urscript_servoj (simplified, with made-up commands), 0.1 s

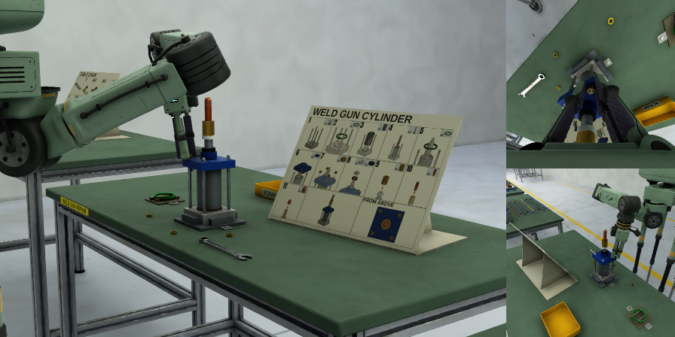R joints 46 113 -74 117 -70 97 -68, 625 103 170, 10 -11 -99, 61 79 -2, 18. Torso joints 570. Base. Camera -196 -1355 408, 56 81 -17, 82 -57 0
servoj([0.7961, 1.9732, -1.2885, 2.0427, -1.2154, 1.6992, -1.1796])
rq_move(216)
set_torso([0.570])
set_base([0.000, 0.000, 0.0000])

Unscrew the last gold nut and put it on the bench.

servoj([0.7878, 1.9700, -1.2900, 2.0339, -1.2203, 1.7046, -0.8003])
set_base([0.000, 0.000, -0.0004])
